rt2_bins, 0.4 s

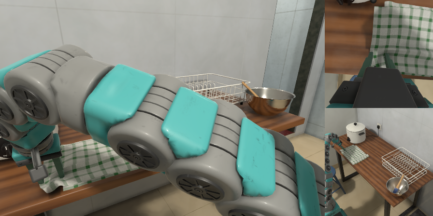R 538 425 17, 42 -1 -91, 0 -100 1, 35. Camera 61 345 341, 84 -42 -34, -45 -89 -1

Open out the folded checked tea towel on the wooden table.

0 130 137 135 128 128 128 71
